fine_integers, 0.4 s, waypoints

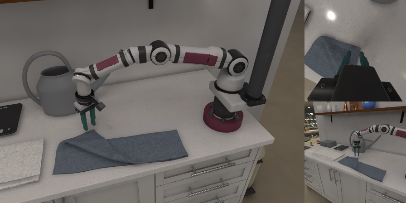R 578 -84 961, 6 -10 -99, -84 -54 0, 28. Camera 526 699 1628, -22 -77 -60, -96 28 -1
57821,-8363,96078,27037,-14767,1513,2784

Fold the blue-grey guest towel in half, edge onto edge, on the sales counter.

58150,-8415,92391,27041,-14762,1541,1884
